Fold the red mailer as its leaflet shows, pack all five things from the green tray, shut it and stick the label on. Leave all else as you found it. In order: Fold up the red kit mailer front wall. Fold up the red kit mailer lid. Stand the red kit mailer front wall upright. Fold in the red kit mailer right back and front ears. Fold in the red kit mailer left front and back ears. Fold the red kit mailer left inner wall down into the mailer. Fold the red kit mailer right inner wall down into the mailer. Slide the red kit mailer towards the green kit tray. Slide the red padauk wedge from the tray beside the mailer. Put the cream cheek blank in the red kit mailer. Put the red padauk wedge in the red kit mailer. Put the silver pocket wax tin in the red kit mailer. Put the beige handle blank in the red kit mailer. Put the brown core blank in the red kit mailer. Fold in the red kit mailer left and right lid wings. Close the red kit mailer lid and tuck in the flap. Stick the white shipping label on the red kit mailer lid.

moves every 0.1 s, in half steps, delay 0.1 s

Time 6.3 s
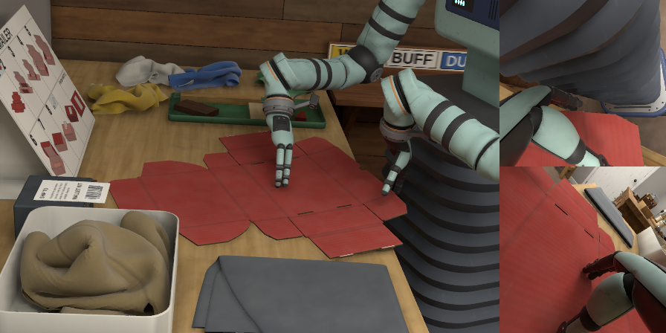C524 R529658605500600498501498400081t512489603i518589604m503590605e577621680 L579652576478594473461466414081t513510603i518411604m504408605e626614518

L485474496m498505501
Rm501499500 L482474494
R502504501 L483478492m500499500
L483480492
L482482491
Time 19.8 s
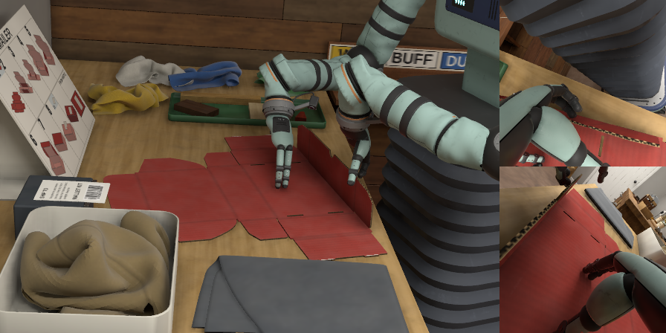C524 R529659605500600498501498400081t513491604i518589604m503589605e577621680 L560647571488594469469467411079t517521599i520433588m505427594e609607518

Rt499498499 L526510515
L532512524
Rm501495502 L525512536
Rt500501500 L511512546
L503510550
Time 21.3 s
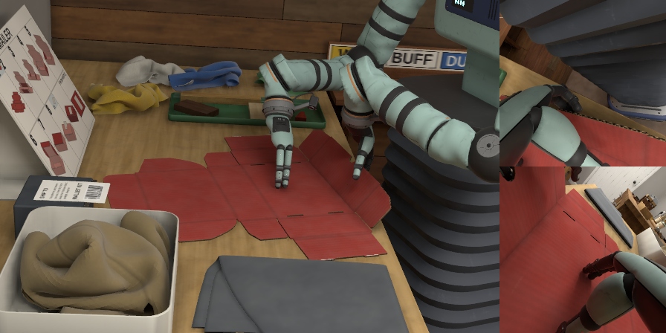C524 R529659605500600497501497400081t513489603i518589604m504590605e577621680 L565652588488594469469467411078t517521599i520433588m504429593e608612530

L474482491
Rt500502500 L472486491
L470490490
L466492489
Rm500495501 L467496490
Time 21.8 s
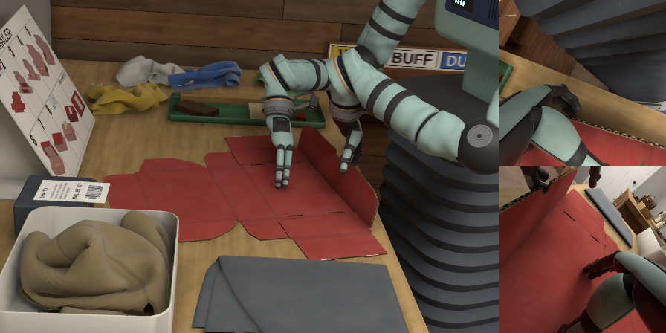C524 R529659605500600497501497400081t513490603i518589604m504590605e577621680 L558648586488594469469467411078t517521599i520433588m504428594e603609530

L468500489e490498510
L470506490
Rt500499500 L474508491
Rt501500500 L478508493
Rt501501500 L480510493
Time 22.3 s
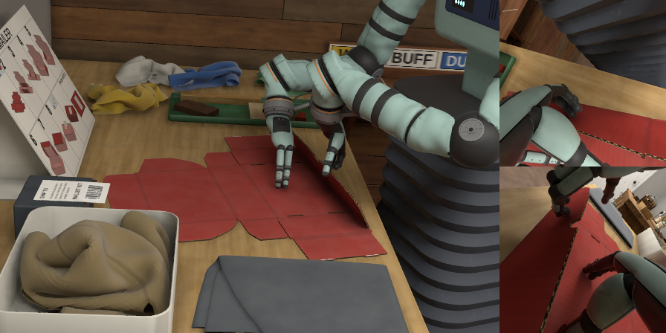C524 R529659605500600497501497400081t513490603i518589604m503590605e577621680 L550649583489594469469467411079t517521599i520433588m505427594e600607532

L485508494
Rt500502501 L488506496
Rt500503501
Rt501504501m501495502 L497500498
hold
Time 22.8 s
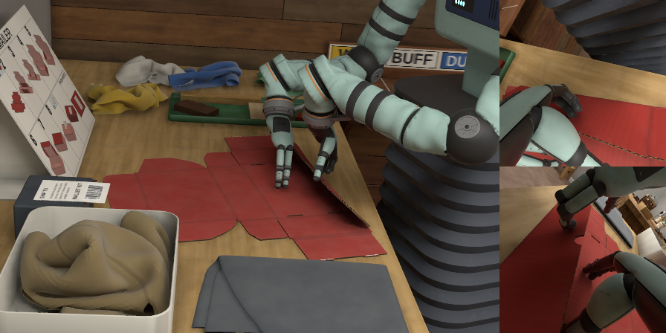C524 R529659605500600498501498400081t513492603i518589604m503590605e577621680 L546651583488594469469467411079t517521599i520433588m505428593e598607533

hold
hold
Rt500501500
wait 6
Rt500501500
Rm502495502
hold
hold
Rt500501500m501495501
L501496498
L508488499
L516482502
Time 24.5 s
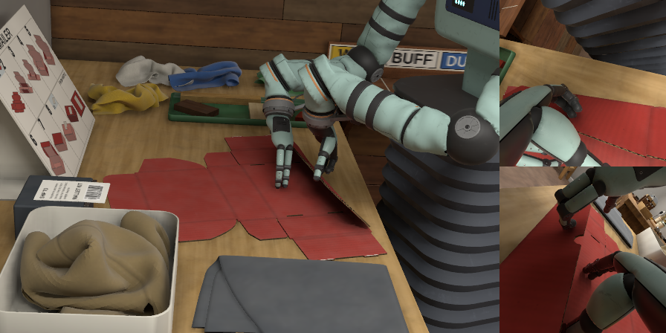C524 R529659605500600497501497400081t513494603i518589604m503590606e577621680 L546651583488594469469467411079t517521599i520433588m505428593e599607533

Rm501495501 L524480505
L530484507
L536488509
L540492510
L540496510e521512496
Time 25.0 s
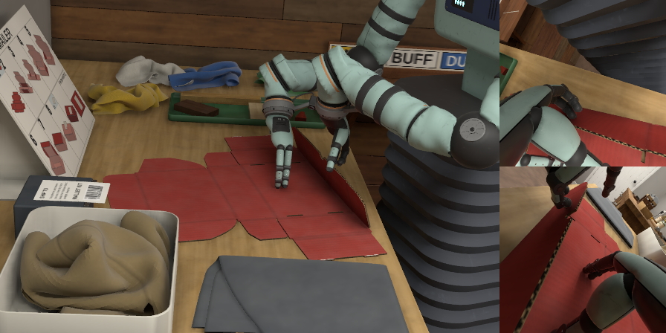C524 R529659605500600498501498400081t514493603i518589604m504589605e577621680 L553647584488594469469467411078t517521599i520433588m504429593e600607530

L539500512
L534500511
L528500509
L524500505
L518500503
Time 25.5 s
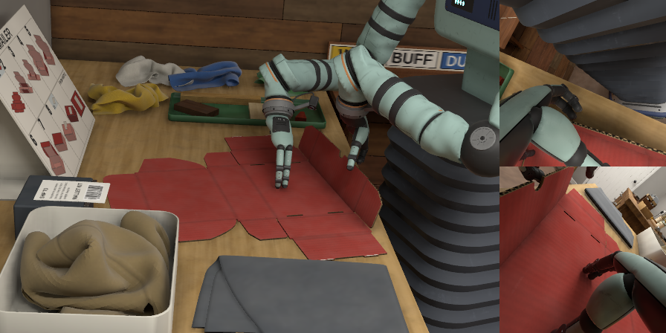C524 R529659605500600498501498400081t514493603i518589604m504589605e577621680 L562647587488594469470466411078t517521599i520433588m504429593e605610529

L509498502
Rt499502500
hold
Rm500496502
hold
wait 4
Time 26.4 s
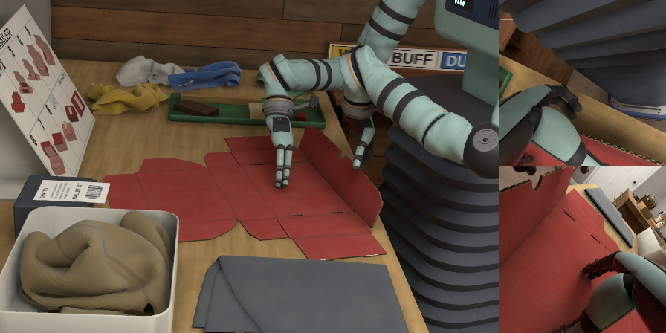C524 R529659605500600497501497400081t513494603i518589604m504590605e577621680 L565647588488594469469467411078t517521599i520433588m504429593e606610528

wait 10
Rm500496501
hold
hold
hold
hold
hold
hold
Rt500501501
hold
hold
hold
hold
hold
Rm500497502
hold
hold
hold
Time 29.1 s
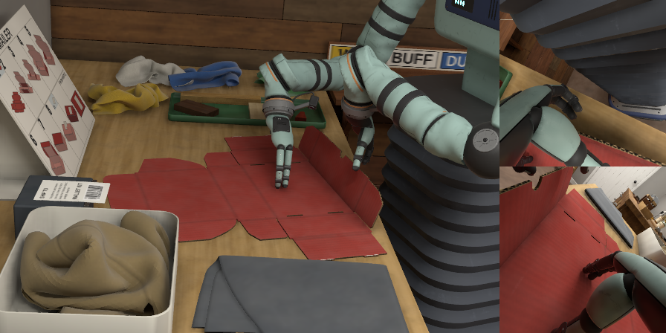C524 R529659605500600498501498400081t513495604i518589604m503590606e577621680 L565647588488594469469467411078t517521599i520433588m504429593e606610528

Rt501500500
Rm501497501
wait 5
Rm500497501
hold
hold
hold
Rm500498501
Rm500498500
hold
hold
hold
Rt500501500
hold
Rm500498502
hold
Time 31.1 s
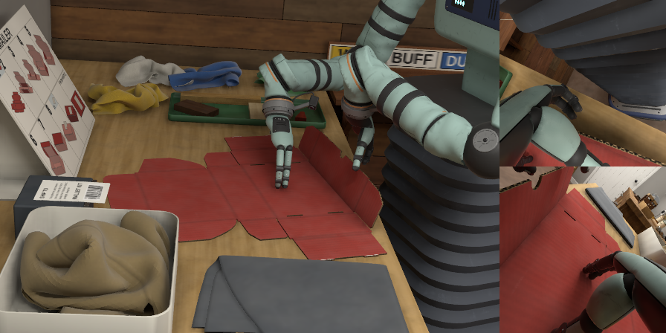C524 R529659605500600498501498400081t513494603i518589604m504590604e577621680 L564647587488594469469467411078t517521599i520433588m504429593e606610528

hold
hold
hold
hold
hold
hold
hold
hold
hold
hold
hold
hold
hold
Rt501500500
hold
hold
hold
hold
hold
hold
hold
hold
hold
hold
hold
hold
hold
hold
hold
hold
hold
hold
hold
hold
hold
hold
Rm499498501
hold
hold
hold
Rm500498501
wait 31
Rm500498501
hold
hold
hold
hold
hold
hold
hold
hold
hold
hold
hold
hold
hold
hold
hold
hold
hold
hold
hold
hold
hold
hold
hold
Rt502500500
hold
hold
hold
hold
hold
hold
hold
hold
hold
hold
hold
hold
hold
hold
hold
hold
hold
hold
hold
Rt502500500
R502504501t500511502i500496501m500495500 L503488500
